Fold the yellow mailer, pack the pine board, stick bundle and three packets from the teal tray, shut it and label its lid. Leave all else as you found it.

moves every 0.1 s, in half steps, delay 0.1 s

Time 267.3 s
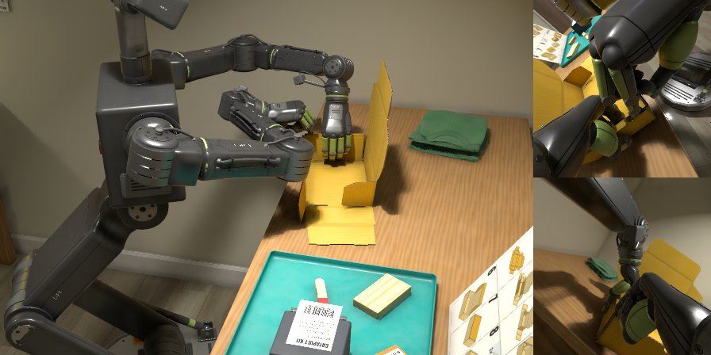C530 R525702655557581513582443502000t521544580i517550625m506544575r490540567l477539560e511681580 L538717654499598517510483598015t516468624i521439625m504439625r488441621l472441609e482667707

Ri504479490
Lr500504499
Ri505478490
hold
Ri505477489
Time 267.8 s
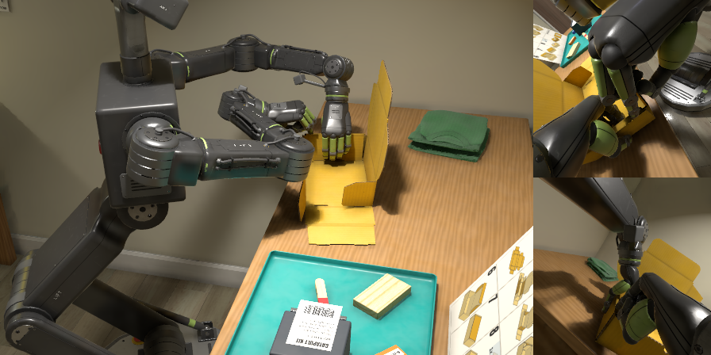C530 R525702655557581513582442502000t521544580i517550625m506544575r490540567l477539560e511681580 L538717654499598517510483598014t516468624i521439625m504439625r487441621l473441609e482667707

R502532494
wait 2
R502530494
Ri505477489
R501528496i505477488
R500526494
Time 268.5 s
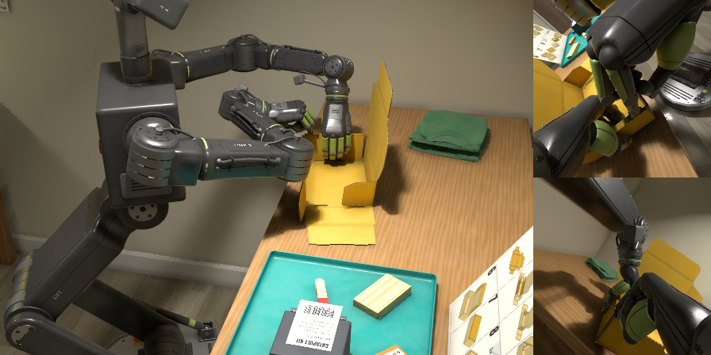C530 R525702655557581513582443502000t521544580i517549625m506544575r490540567l477539560e511681580 L538717654499598517510483598014t516468624i521439625m504440625r487441621l473441609e482667707

R500524494
R498524496
Ri505477488
Lt500473488r501504499
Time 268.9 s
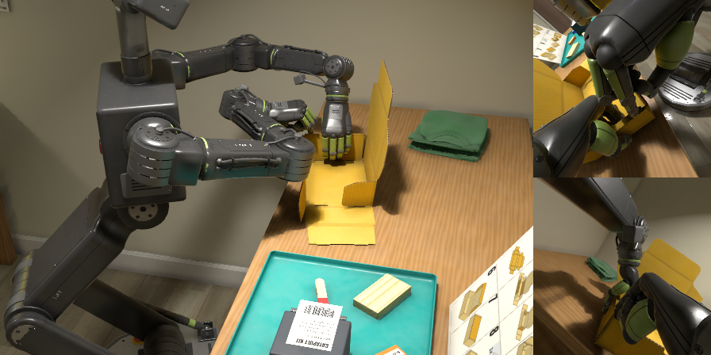C530 R525702655556581513582443502000t521544580i517548625m506544575r490540567l477539560e511681580 L538717654499598518510483598012t516467624i521440625m504440625r487442621l473441609e482667707

hold
hold
hold
hold
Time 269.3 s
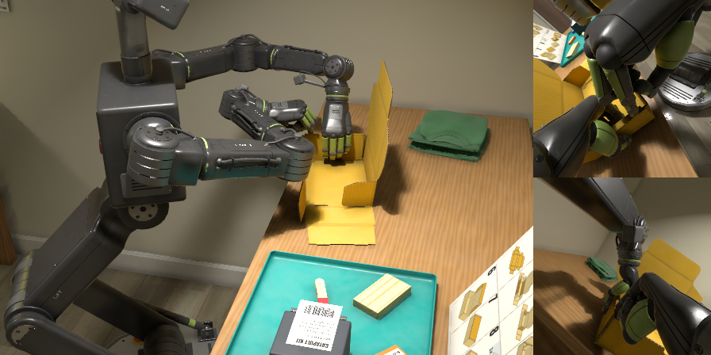C530 R525702655556582513582443502000t521544580i517548625m506544575r490540567l477539560e511681580 L538717654499598518510482598011t516467623i521440625m504440624r488442621l473441609e482667707

R498524496
R498522496
R498518496
R497516495
R495514496 Lt500473489i499517493m500508496l500502500
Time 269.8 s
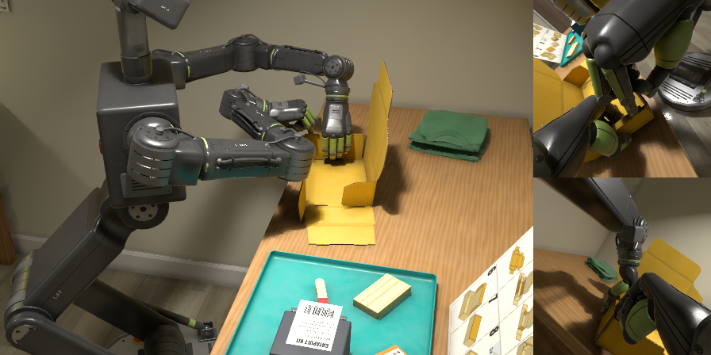C530 R526702655556582512582443502000t521544580i517547624m506544575r490540567l477539560e511681579 L538717654499598518510482598008t515465623i521442624m504442624r488443621l473441609e482667707

R495514496 Lt500476491m500508497r500504499
Lm500506498r500503499l500502500
Ri504481490 Lt500476490
Lr500504499
Ri504482491
hold
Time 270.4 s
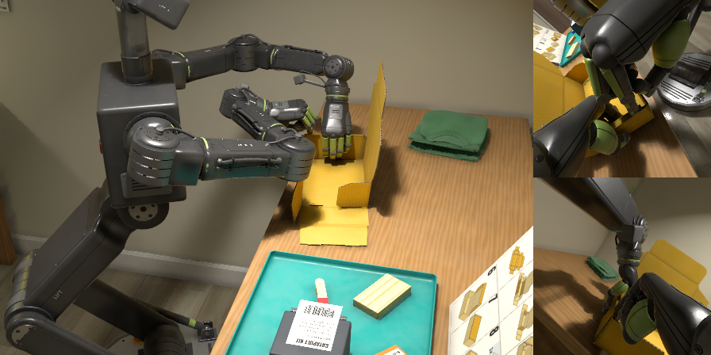C530 R525702655556582512583444502000t521544580i518545624m506544575r490540567l477539560e511681579 L538717654499598518510482598005t515463623i520444624m504443624r488444621l473443609e482667707

hold
Lt498483493i501511496m501504498
Lt497488496i501508498m501503499r500503499
Lt497492497i501506498m500502499
R496516499i504483491 Lt497494498i500504498
R496520499 Lt498495499i500503499m500501500r500502499
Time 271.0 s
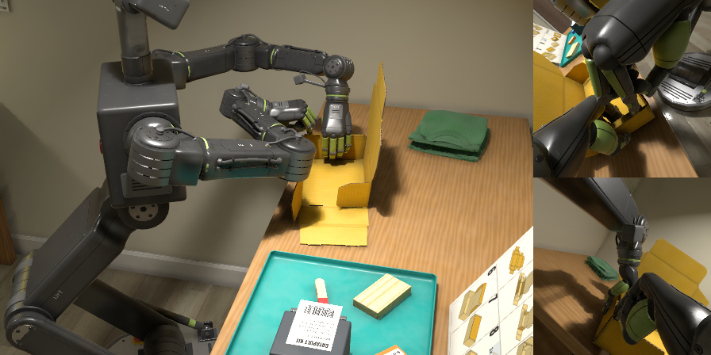C530 R526702655556582512583444502000t521544580i518545623m506544575r490540567l477539560e511681579 L538717654499598518510482598006t515465623i521444624m504443624r487444621l473443609e482667707

R497522497 Lt498496499
R497524497i503485492 Lt499496499
R497528497 Lt499495499i499504499m500502499l500502500
R497530497i503485493
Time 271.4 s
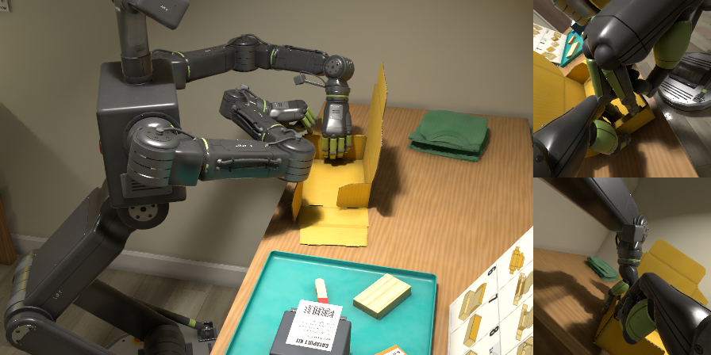C530 R525702655556582513582443502000t521544580i517547624m506544575r490540567l477539560e511681579 L538717654499598518510482598007t515465624i521444625m504443625r487444621l473444609e482667707

R500532497i503484492 Lr501501500
R503534497 L501498498i500503499m500501500
R504534495 Lt500495499
Ri503483492
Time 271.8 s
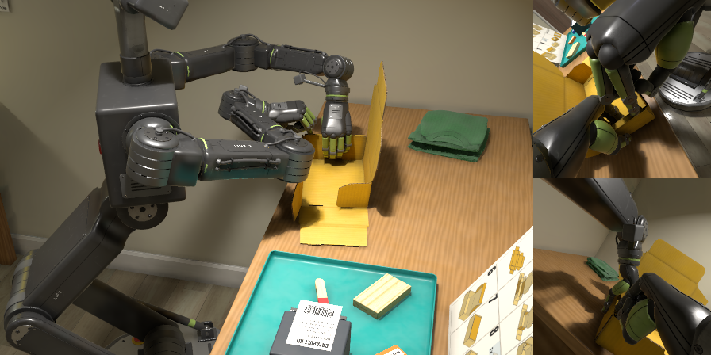C530 R525702654557581513582443502000t521544580i517548625m506544575r490540567l477539560e511681579 L538717654500598518510482598007t514465624i521444625m504443625r488444622l473445609e482667707

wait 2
Li500502499
hold
L503500500
L506500500
hold
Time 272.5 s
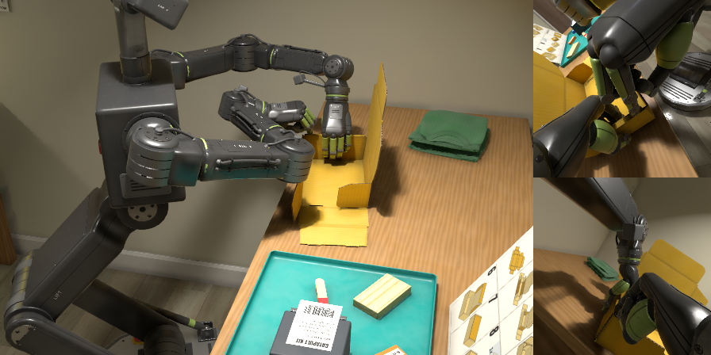C530 R525702654557581513582443502000t521544580i517548625m506544575r490540567l477539560e511681579 L538717654499598518510482598007t515465625i521444625m504443625r488444622l473445609e482667707

L503500500t500496498
hold
Lt499495498i500503499m500502499r500502499
R505532497 Lt499493498
R505530497i504483492 Li499504499
R505526497 Lm500502499
R504524498
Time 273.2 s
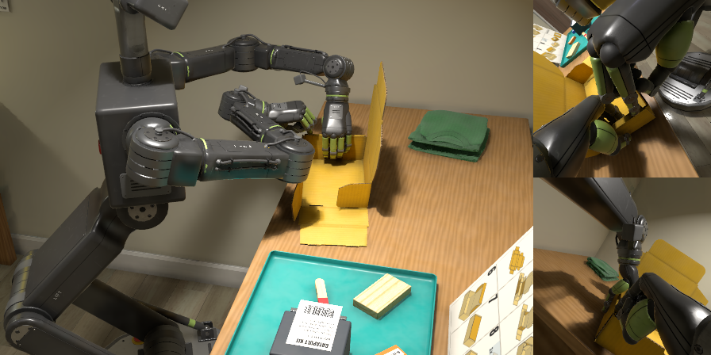C530 R525702655556581513582443502000t521544580i517548625m506544575r490540567l477539560e511681579 L538717654499598518510482598007t515465624i521444625m504443624r488444621l473445609e482667707

R503520497i504483492
R501518496
R501514496
R498510496i503485493
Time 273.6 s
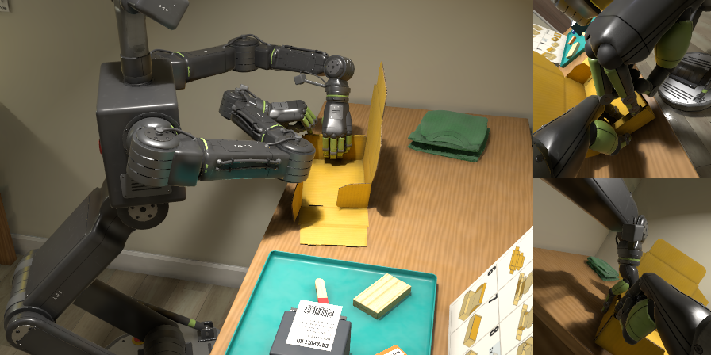C530 R525702654556582513582443502000t521544580i517546624m506544575r490540567l477539560e511681579 L539717654499598518510483598006t515465624i521444625m504444624r488444621l473445609e482667707

R498506496
R498502496 L503498500501500498500
R497500495i503488494
R498498493i503489494
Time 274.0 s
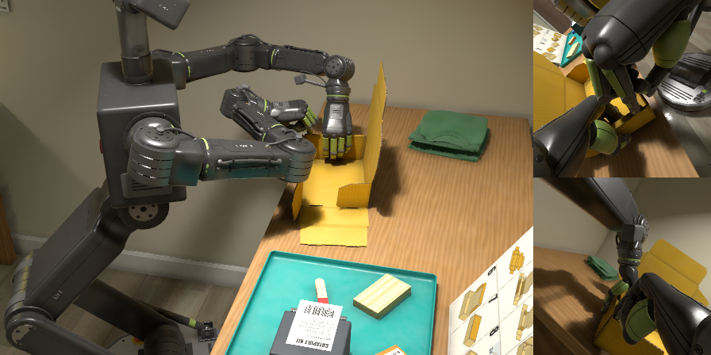C530 R526702654555583512583444502000t521544580i518542622m506544575r490540567l477539560e512681579 L539717654499598518510482598006t515465624i521444625m504444624r488444621l473445609e482667707

R501502493i502490495
R500508494
R500512494
R501516496499500502500i500498499
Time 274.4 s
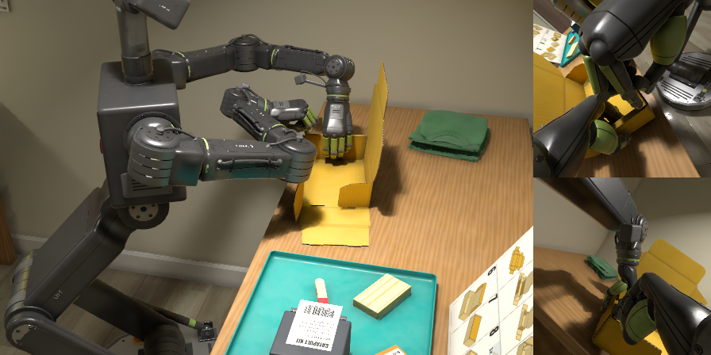C530 R525701654555583513583444502000t521543581i519538621m506544575r490540567l477539560e512681578 L539717654500598518510482598006t515465624i521444625m504444624r488444621l473445609e482667707

R504520495i500499500
R504522495i499500500
R507524495i499501501
R508526494i499501500e501502496
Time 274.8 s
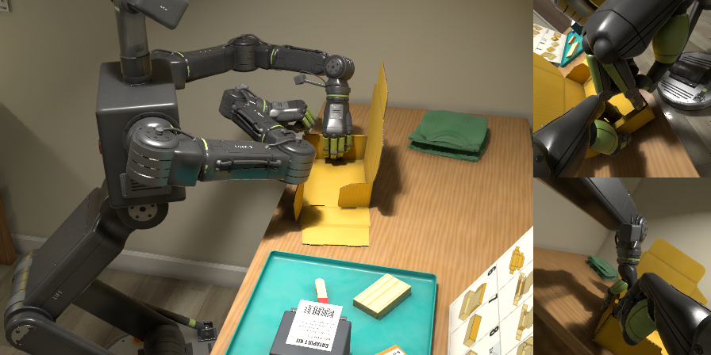C530 R525702654555582513583444502000t521543581i518541622m506544575r490540567l477539560e512682578 L539717654500598518510482598007t515465624i521444625m504444624r488444621l473445609e482667707

R510528495i499502501
R511528494i499502501 L501500498
R511528494i499503501
hold
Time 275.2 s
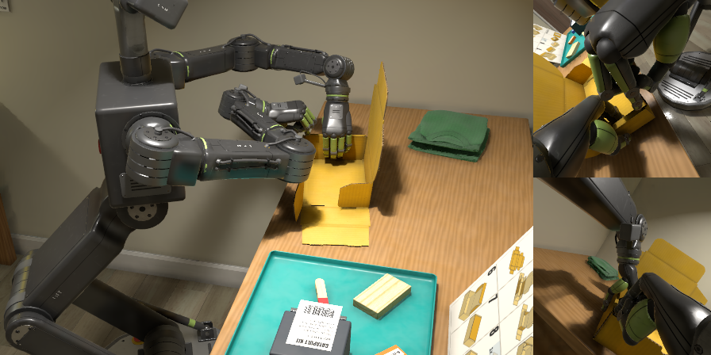C530 R524702654555582514583444502000t521543581i518543623m506544575r490540567l477539560e512681578 L539717654500598518510482598007t514465624i521444625m504444624r488445621l473445609e482667707

Ri499501500
Ri498503501
Ri498504501
Ri498504502
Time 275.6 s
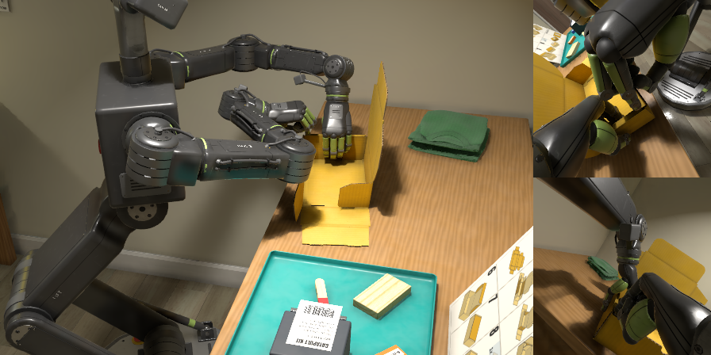C530 R525702654555582514583444502000t521544580i518544623m506544575r490540567l477539560e512681578 L539717654500598518510482598007t514465624i520444625m504444624r488445621l473445609e482667707

Ri498505502 Lt500491497i500505498m500504498r500502499
R510522495 Lt502481493i500510496m501506497r500504498
R510516495i498505502 Lt504471487i499515493m501509495r500505498
R508506497e504480501
R504496495i498506502e510456504 Li499515494
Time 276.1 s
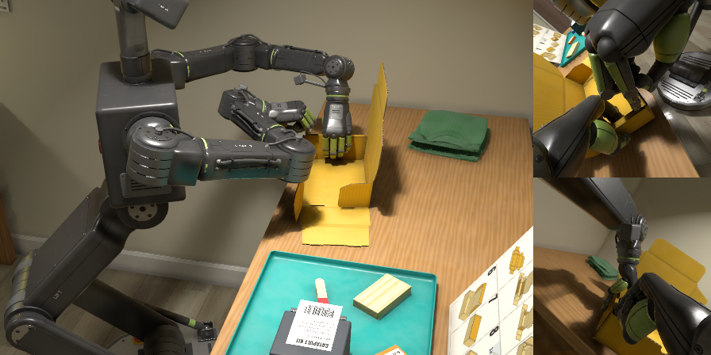C530 R525702653554583512583445503000t521544580i517546624m506544575r490540567l477539560e512679578 L539717654500598518510482598004t514464624i519445624m504445623r487445621l473445609e482667707

R498484493e509444508 Lm500508496r501505498
R491472495e508440507 Lt502478491i501511495m500506497r501504498
R490468496i500499500e503446505 L497496497t501492497i500504498m500502499r500501500
R491474495i500498499e502456504 L497494497t500501500i499499500m500499500r500499500l500499500
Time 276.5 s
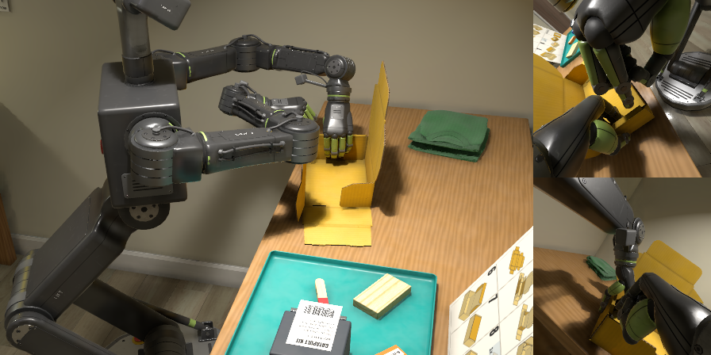C530 R524698653554583512583445503000t521544580i517550625m506544575r490540567l477539560e514667580 L539717654500598518510482598005t515464624i520444624m504445623r488446621l473445609e482666707

R495480496i500498499e502468501 Lt500503500i499497500m500497500r500496500l500496500
R497484497i500499500e499482504 Lt500504500i499495500m500495500r500496500l500494500
Lt500513500i501486500m500486501r500485500l499486501
R497496497 Lt501512500i501486500l500489501
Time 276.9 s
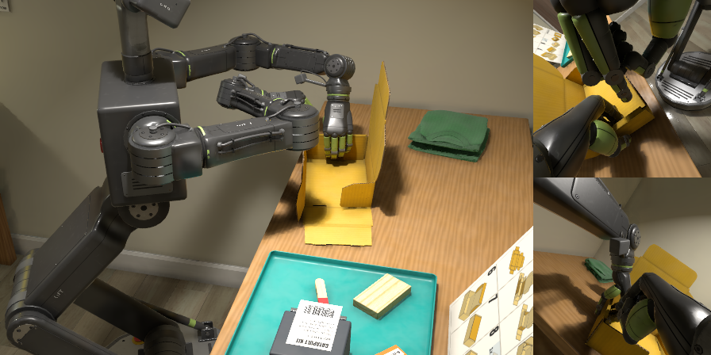C530 R524695653554583512584445503000t521544580i517548625m506544575r490540567l477539560e514662580 L539717654500598518510482598024t514473624i519435625m504435624r487435621l472435610e482667707

Lt501508500i502491501m500491501r500490500l500491500
Lr500496501l500493499
hold
Ll500497500
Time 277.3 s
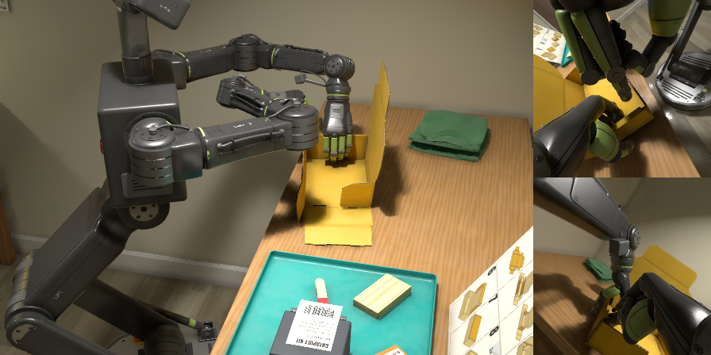C530 R524695653554583512584445503000t521544580i517548625m506544575r490540567l477539560e514662580 L539716654500598518510482598034t515478624i521429625m504429625r487429622l472427609e482667707

hold
hold
L497498497
L495496496
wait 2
L498498499
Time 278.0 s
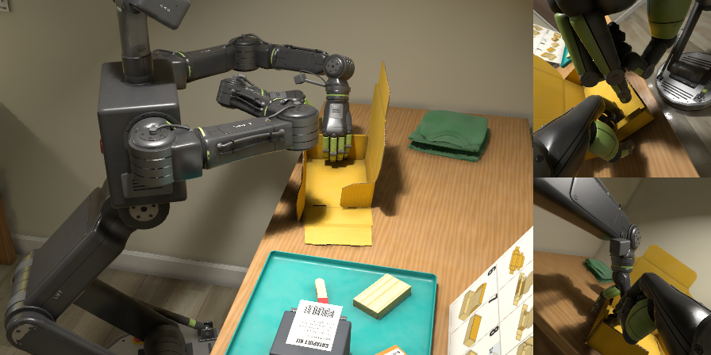C530 R524695653554583512584445503000t521544580i517548625m506544575r490540567l477539560e514662580 L539716654500598518510482598034t515478624i521429625m504429625r487428622l473426609e482666707

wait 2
R498492499e500494500 L498500499e500492500
R498484499e500486500 Le500488500
R497478497e500480500 Le498488499
R497474497e500476500 L497500497e498490499
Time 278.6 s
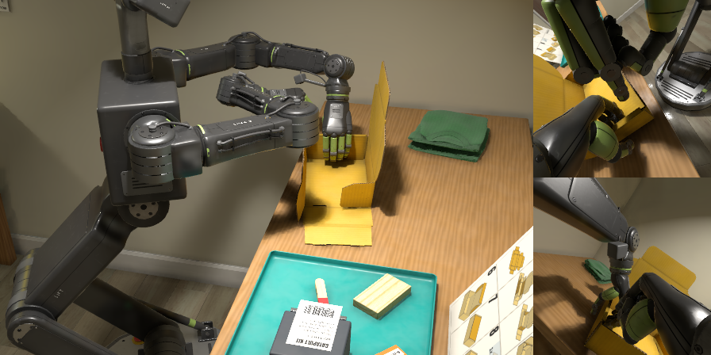C530 R523692653554583512584445503000t521544580i517548625m506544575r490540567l477539560e514659580 L539717654499598518510482598034t515478624i521429625m504429625r487428622l473426609e482664707

R498470499e500470500 Le498486499
R498466499e500468500 Le500484497
R497460497e500462500 Le500478497
R498458496e500460500 Le501478496
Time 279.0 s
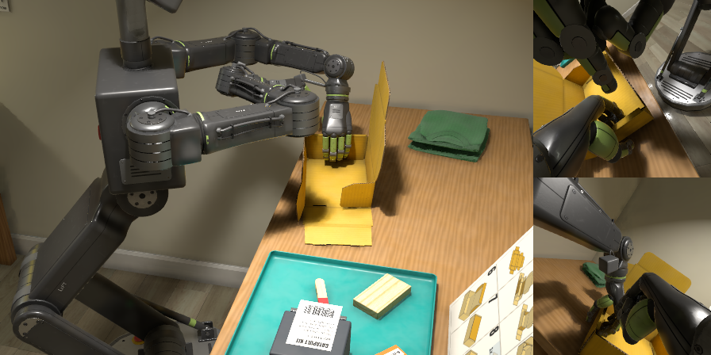C530 R523683653554583512584445503000t521544580i517548625m506544575r490540567l477539560e514652580 L539717654500598518510482598034t515478624i521429625m504429625r487428622l473426609e481660707

R498458496e500460500 Le501480496
R500458497e500460500 Le501480496
R498458499e500464500 Le501482496
R498460499e500466500 Le500482494
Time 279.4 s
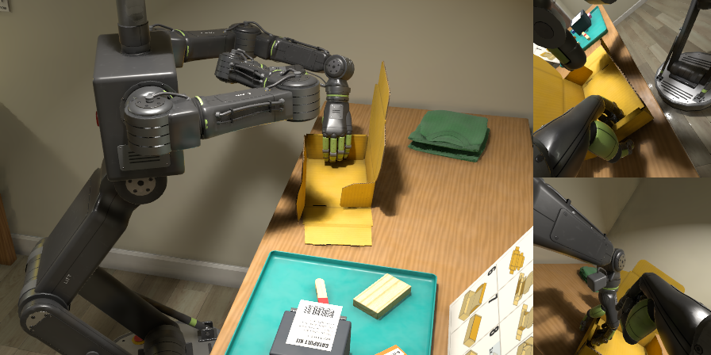C530 R524675653554583512584445503000t521544580i517548625m506544575r490540567l477539560e514643580 L539717654500598518510482598034t515478624i521429625m504429625r487428622l473426609e481656706

R497464497e500464500 Le501480493
R497468497e500468500 L498496499e501480493
R497474497e500476500 Le501486496
R498480496e500482500 Le501492496
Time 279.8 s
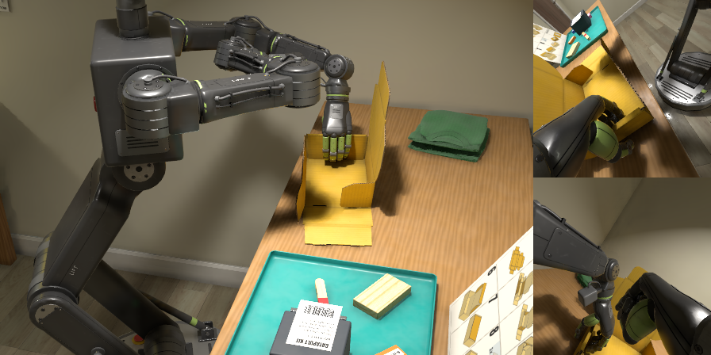C530 R524669653554583512584445503000t521544580i517548625m506544575r490540567l477539560e514636580 L539717654500598518510482598034t515478624i521429625m504429625r487428622l473426609e481651705

R497486497e500488500
L500494497
hold
R500496497
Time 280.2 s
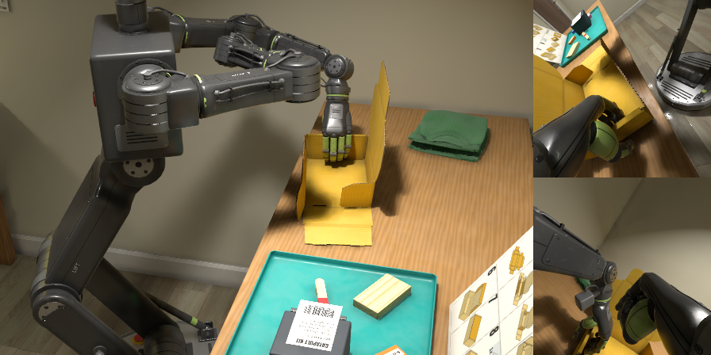C530 R523667653554583512584445503000t521544580i517548625m506544575r490540567l477539560e514635580 L539717654500598518510482598034t515478624i521429625m504429625r487428622l473426609e481651705

hold
hold
R498502496500494500500 L500496497t500499501
R499506492497488500500 L504496498t500496500i500502500l500501500
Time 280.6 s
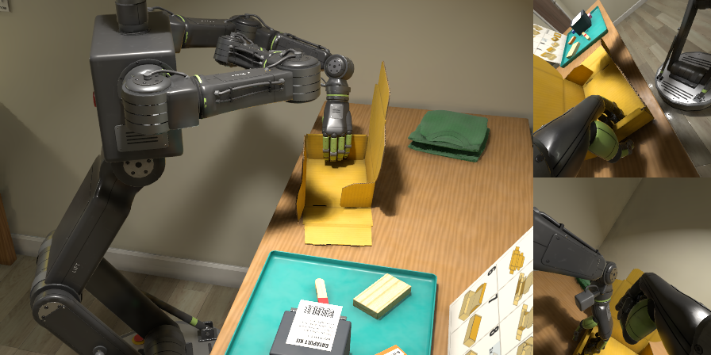C530 R524667653554583513584445504000t521544580i517548625m506544575r490540567l477539560e514634579 L539716654500598518510482598034t515478624i521429625m504429625r487428622l473426609e481651705

R499508489497484500500 L504496498500498500500t500500501i500501500m500499500
R499506489497482500500e511512472 L504496498t500496499i500503499m500501500r500501500
R498508487496482499500e512524468 L506498500501498498500t499500500i501500500
R497510485494482500500e513532461 L507498501t500499500m500499500r500502500l500501500
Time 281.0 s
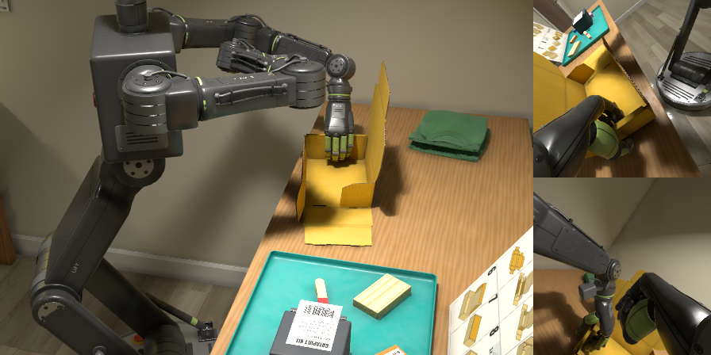C530 R523670651552584517582446519000t521544580i517548625m506544575r490540567l477539560e517637573 L541716654500598518508482598030t515475624i521431625m504430625r487429622l473427609e482651704

R500510482496480502500e513530451 L506498500t500496499i500501500m500499500
R500514479497476500500e513518448 L504498498498498499500t500496500i500504500m500504500r500504500l500504500
R499518473496474499500 L501498498t500497500m500504500l500504500
R499518467493472499500 Lt500498500i500504500m500504500r500506500l500505500
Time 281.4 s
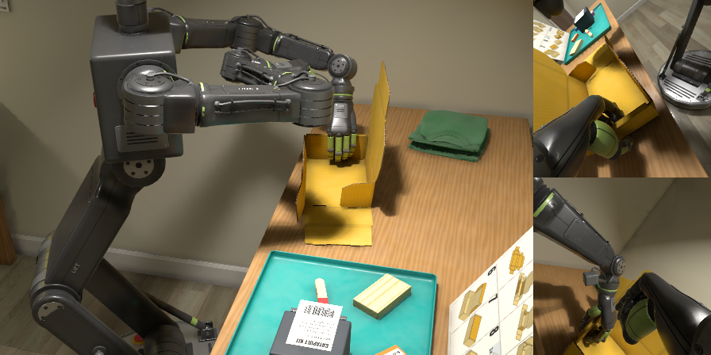C530 R524674647548585522578447533000t521544580i517548625m506544575r490540567l477539560e520641562 L542717654500598518507482598024t515472624i521434625m504432625r487433622l473430609e482652704

R499514465494470500500 L497494500501500498500t500497500i500504500m500504500l500505500
R500518457493468502500 Li500504500m500504500r500506500l500505500
R499522452492466501500e503486405 Lt500497500i500504500m500504500l500505500
R499524449492466501500e497484402 Lt500497500i500505500m500504500r500505500l500505500
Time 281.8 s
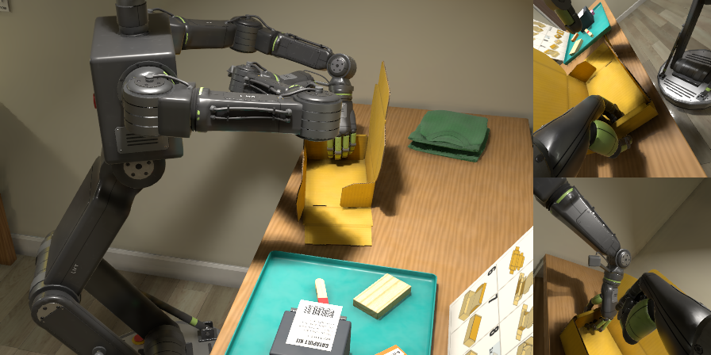C530 R524678638542586528567450554000t521544580i517548625m506544575r490540567l477539560e522639543 L542716655500598518507482598017t515469624i521438625m504436625r487439622l473436609e482651704

R499524446493464502500e489484396 Lt500497500m500504500
R497526442493464502500e482486392 L497500500t500497500i500505500m500504500r500506500l500505500
R497522439492464501500e474482396 Lt500497500m500504500r500506500l500505500
R498524438492462501500e466482399 Lt500497500i499500500m500504500r500506499l500505500
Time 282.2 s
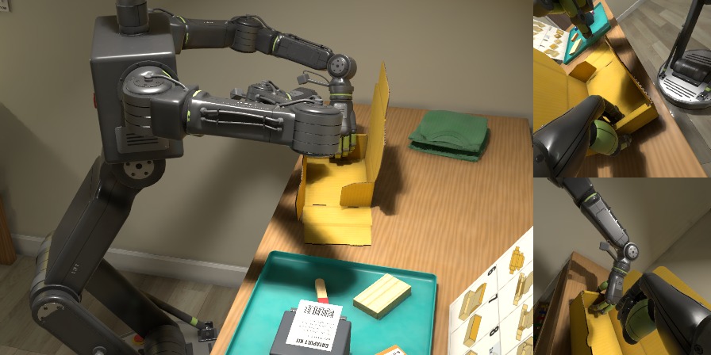C530 R523684626533588533550454573000t521544580i517548625m506544575r490540567l477539560e518636520 L542716655501598518507482598010t515467624i521443626m504441625r487444623l473442609e482651704

R495528438492462501500e463480408 Lt500501500m500504500r500501499l500505500
R492530435493464499500e460480421 Li500498500m500504500
R485526426493466496500 Lm500504500
R477522417491470495500 Lt500492498i500504499m500500499r501501499
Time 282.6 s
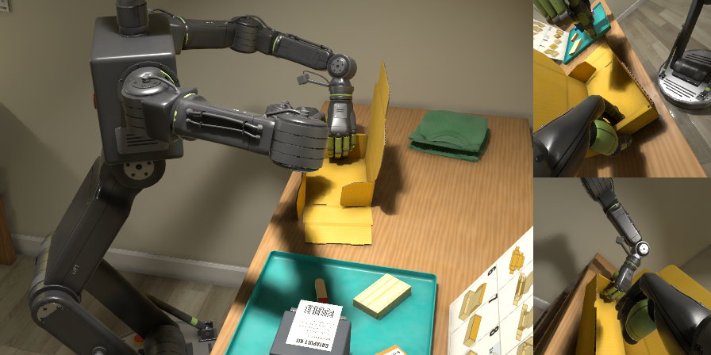C530 R521691609525590535524459588000t521544580i517548625m506544575r490540567l477539560e508632501 L542716654501598518507482598011t515469625i521442626m504445626r487445622l473447609e482651704

R472524410491472495500 Lt501481494i499509497m500502498r501502499
R469524410492472493500 Lt503472489i499514495m500505497r501503499
R470522424494474495500 Lt503473489i499513495m501508497
R474522441493478496500 Li500513494m501508496r500504498
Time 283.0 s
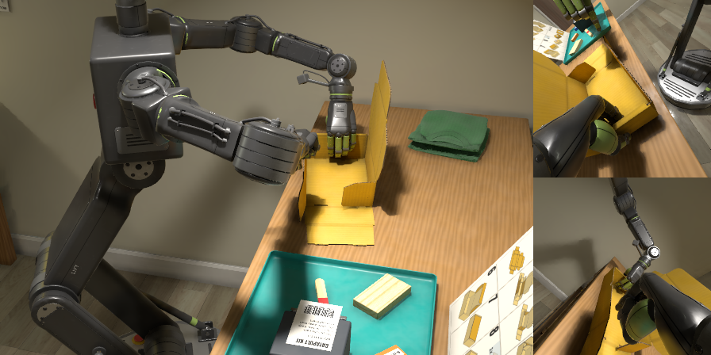C530 R515696592523591536506462592000t521544580i517548625m506544575r490540567l477539560e495627486 L542716654501598518507482598005t515464624i520445625m504444625r488445621l473447609e482651704

R486522459491480495500 Lm501508496
R492522475493482496500
R496526489496488499500
R498532496
